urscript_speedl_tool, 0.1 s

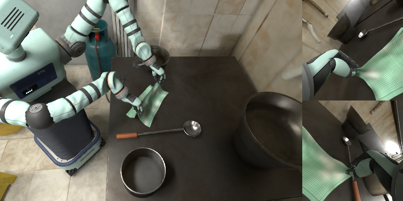R -8 725 462, 18 98 -10, 87 -21 -44, 0, tips 13 32 105, 18 44 106, 4 43 105. L 99 724 656, 14 99 -8, -87 16 47, 0, tips 12 -31 105, 20 -41 105, 3 -41 105. Camera 1613, 6 81 59, 100 -7 0

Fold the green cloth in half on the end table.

speedl(in_tool([-0.007, 0.131, -0.092, -0.46, -0.02, -0.06]), a=5) # right
rq_move(255) # right
set_thumb([0.000, 0.000, 0.000]) # right
set_index([0.000, 0.000, 0.000]) # right
set_middle([0.000, 0.000, 0.000]) # right
speedl(in_tool([0.004, -0.136, -0.104, 0.31, 0.02, 0.02]), a=5) # left
rq_move(255) # left
set_thumb([0.000, 0.000, 0.000]) # left
set_index([0.000, 0.000, 0.000]) # left
set_middle([0.000, 0.000, 0.000]) # left
